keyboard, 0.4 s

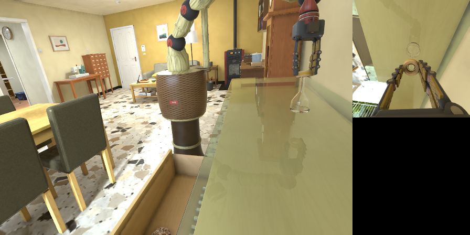R 486 133 738, -13 95 -27, 98 8 -18, 45. Camera 784, -4 35 94, 99 11 0

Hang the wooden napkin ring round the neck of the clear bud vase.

> f9 s3 i7 l1 x9
